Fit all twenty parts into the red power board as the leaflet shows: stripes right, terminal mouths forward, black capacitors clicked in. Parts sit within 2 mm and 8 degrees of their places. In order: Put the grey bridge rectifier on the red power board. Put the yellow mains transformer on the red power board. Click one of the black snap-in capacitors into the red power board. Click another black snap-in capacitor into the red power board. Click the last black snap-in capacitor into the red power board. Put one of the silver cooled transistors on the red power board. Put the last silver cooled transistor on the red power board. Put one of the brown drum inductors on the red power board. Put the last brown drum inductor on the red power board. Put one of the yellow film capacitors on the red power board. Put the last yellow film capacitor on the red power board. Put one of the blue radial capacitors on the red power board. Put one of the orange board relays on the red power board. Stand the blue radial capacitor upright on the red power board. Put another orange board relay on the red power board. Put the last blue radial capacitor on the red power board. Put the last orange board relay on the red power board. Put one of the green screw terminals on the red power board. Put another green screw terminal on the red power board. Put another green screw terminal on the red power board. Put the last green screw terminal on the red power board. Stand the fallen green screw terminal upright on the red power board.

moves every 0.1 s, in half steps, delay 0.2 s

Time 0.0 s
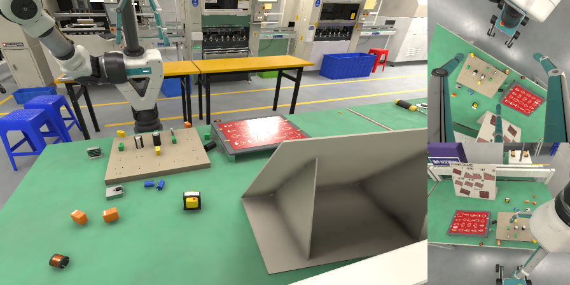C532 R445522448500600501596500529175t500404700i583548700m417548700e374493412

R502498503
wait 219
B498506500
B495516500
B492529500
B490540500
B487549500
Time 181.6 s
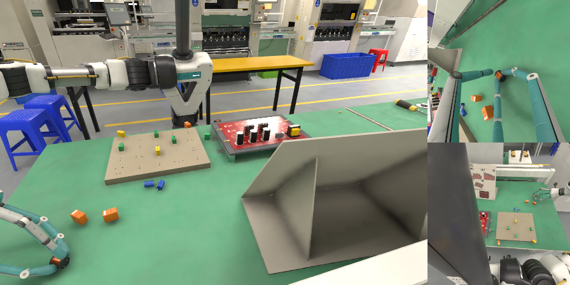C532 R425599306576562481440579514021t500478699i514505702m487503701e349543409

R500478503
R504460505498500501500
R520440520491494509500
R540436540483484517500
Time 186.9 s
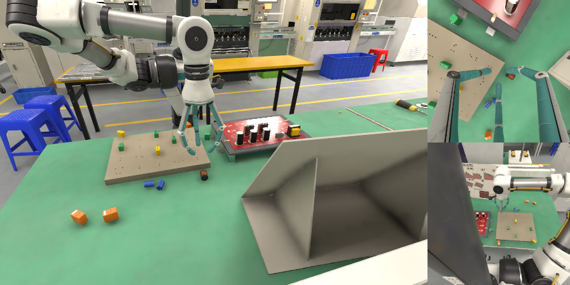C532 R489586379501600500526500403041t500473699i524514699m477513699e399504392

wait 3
R501498502
hold
hold
B504500500
B517500500
B532500500
B542500500
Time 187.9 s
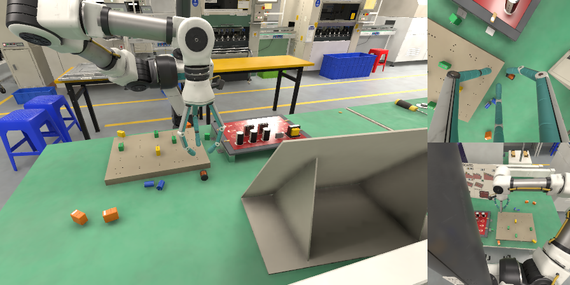C532 R490586378501600500526500403041t500473699i524514699m477513699e399504392

B541500500
B532500499
B516500500
hold
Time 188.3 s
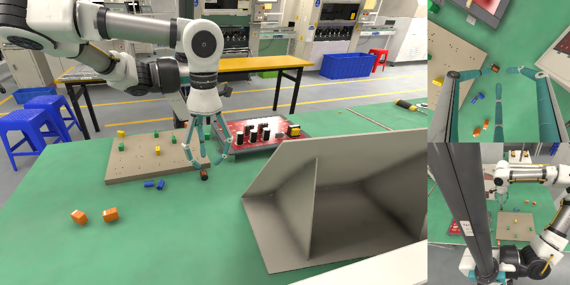C532 R494587363501600501526500403041t500473699i524514699m477513699e404504377

hold
hold
hold
R502488499511500502500
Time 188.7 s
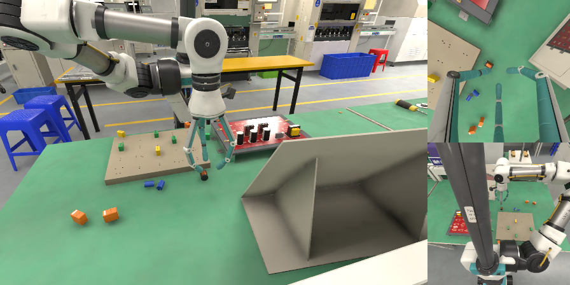C532 R495586360501600500526500403041t500473699i524514699m477513699e405504373

R502478493524502505500
R503472478547504510500
R506476464565504514500
R506484451580506518500
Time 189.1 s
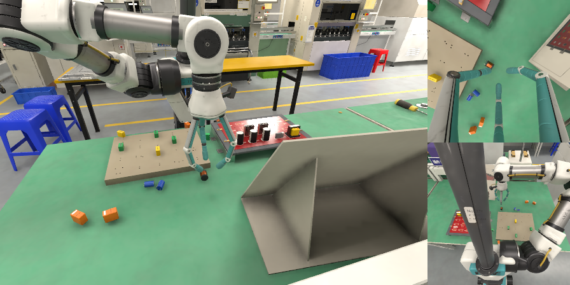C532 R495585359500600505526505403041t500473699i524514699m477513699e406505372

R505496446586506519500e622584440
R505508449580504518500e630590447
R505518459568504515500e627568467
R502522479545502511500e597546481
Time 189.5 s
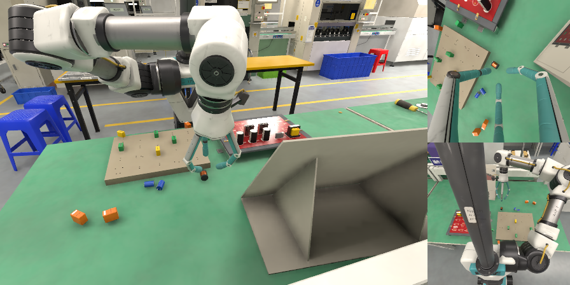C532 R495582355492590543520544413041t500473699i524514699m477513699e420514364

R500522497528502507500e558526492
R499514506
R499508506504500502500
hold
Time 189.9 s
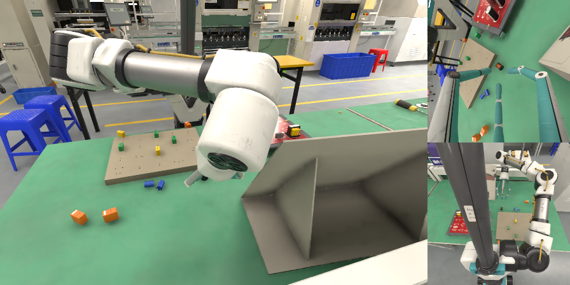C532 R496584351486571569514570430041t500473699i524514699m477513699e435522361

hold
hold
R495524531
R491548556
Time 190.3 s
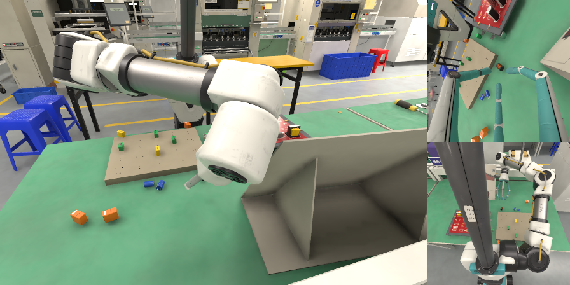C532 R495585352486569571514572432041t500473699i524514699m477513699e436522361

R486566575
R486566575e452512495
R489556563e468510496
R493540548
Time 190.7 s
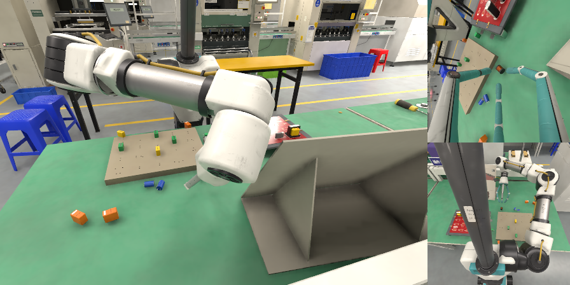C532 R494591358486570570514572432041t500473699i524514699m477513699e431523360

R497524530
hold
hold
hold
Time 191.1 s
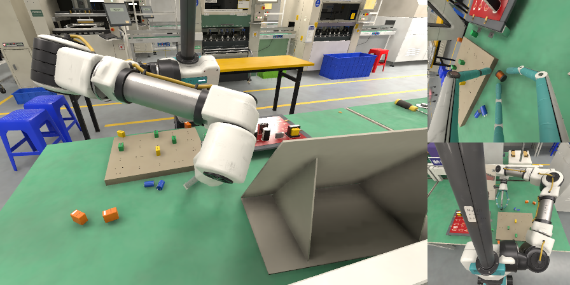C532 R492599366486570570514572432041t500473699i524514699m477513699e426524360

hold
Rt500505500i491495500m510495500
Ri493496502m508496502
Ri493496502m508495501
Ri491495501m509494500
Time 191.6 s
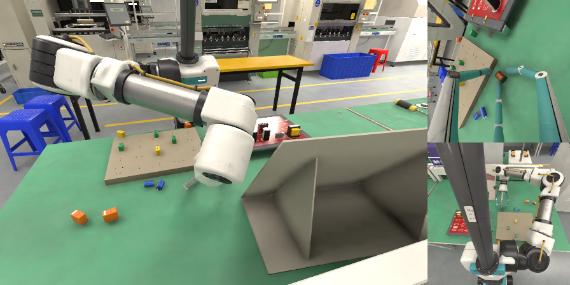C532 R492600367486570570514572432038t500474699i522513699m479512699e426524360

Ri489494499m510494499
Ri488493498m512494498
Ri487494497m514495497
Ri488497497m514497496
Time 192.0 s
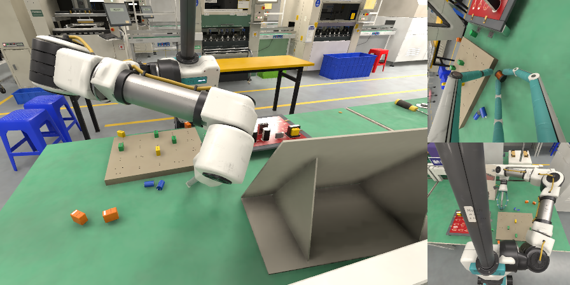C532 R492600367486570570514572432023t500478699i515507702m486506701e426524360

Ri487499497
Rm513499496
hold
hold
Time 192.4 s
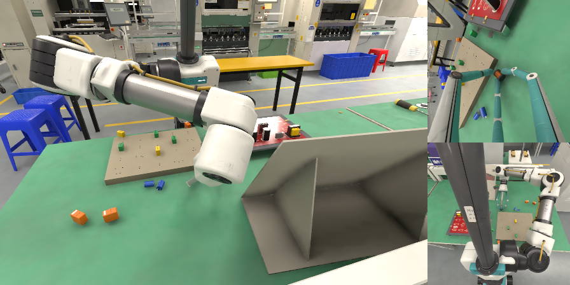C532 R492600367486570570514572432021t500478699i515505702m487503702e426524360

R501482504494500499500
R502468506485498496500
R498452511461496491500
R497446520439496485500e432408550
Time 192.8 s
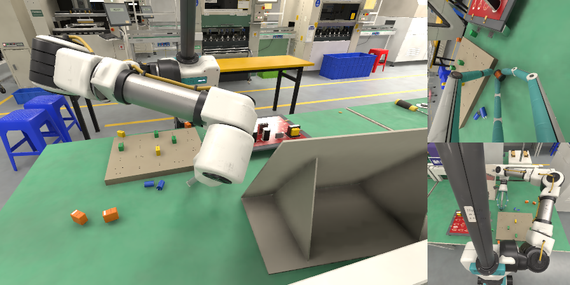C532 R492599367486570570514572432021t500478699i515505702m487503702e425523360

R495448534421494481500
R493456545413494479500e397408573
R492474550417494481500e405442560
R492492550427494484500e420476539
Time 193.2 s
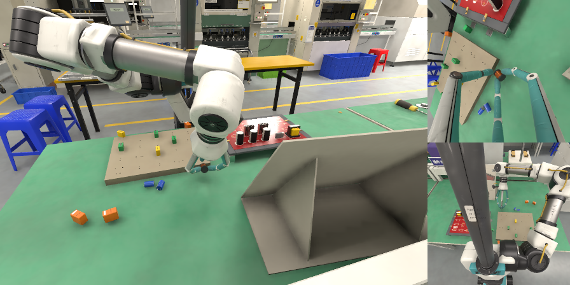C532 R492593368490587548520549415021t500478699i515505703m487503702e416510367

R496512538446496487500e447498519
R499522526466496490500
R500520517
R499514516
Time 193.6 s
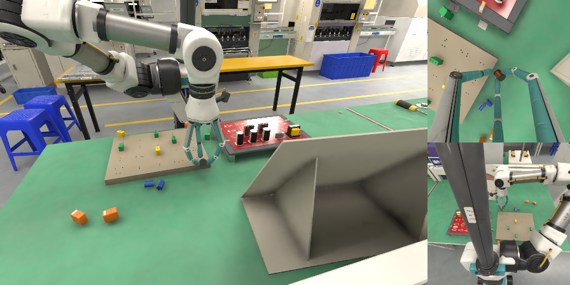C532 R491592372498600508526508404021t500478699i515505703m488503702e403502375

R497504517
R496496518
R497492517
R499490516
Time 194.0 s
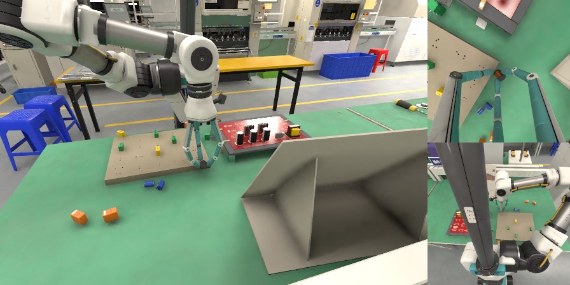C532 R491595374501600500527500404021t500478699i515505703m487503702e401503375

R498492514
R498492514
R498494514
R498494514
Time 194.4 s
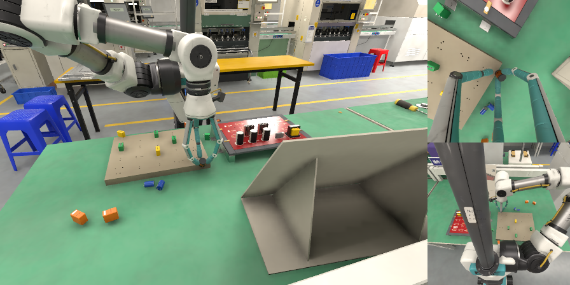C532 R490594376501600500527500404021t500478699i515506703m488504702e400502376

R499496513
hold
hold
hold
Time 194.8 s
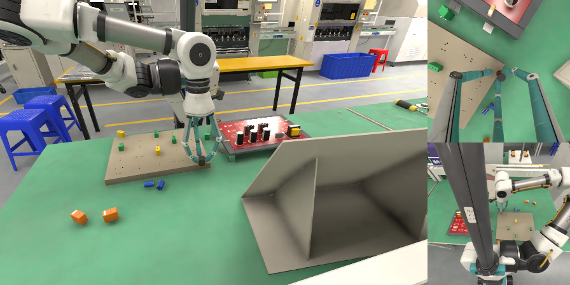C532 R490593378501600500527500404021t500478699i515506703m488504702e400502376

hold
R501498502t500509500
hold
hold
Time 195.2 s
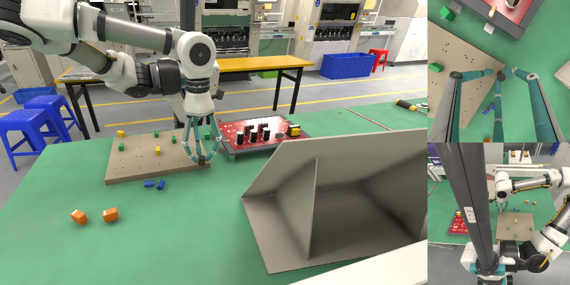C532 R490593378501600500527500404021t500478699i515506703m488504702e400502376

hold
hold
hold
hold
hold
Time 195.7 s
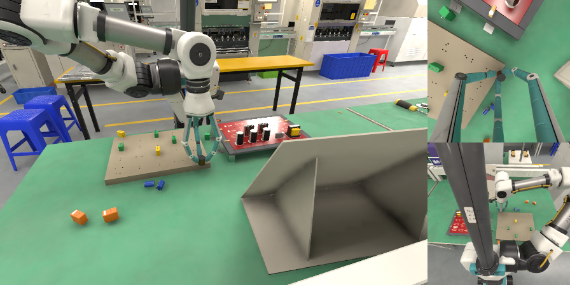C532 R490593378501600500527500404015t500487699i515506703m488504702e400502376

hold
R503480498e495508496
R506460491498500501500e494514492
R516430491e502504496
R527410500e515500494
R557410527497500502500e553486491
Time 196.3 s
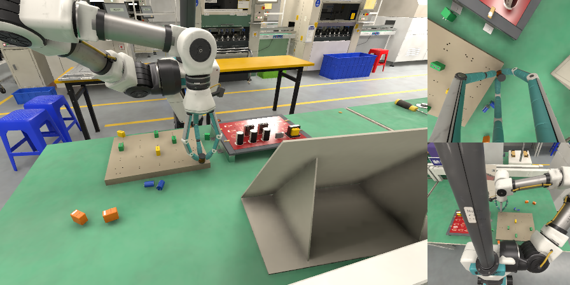C532 R490590377501600500527500404015t500487699i515506703m488504702e400502376

R587422558497498502500e592470494
R613446581496498505500
R627466593496496505500e645476491
R632482596495496504500e654484497
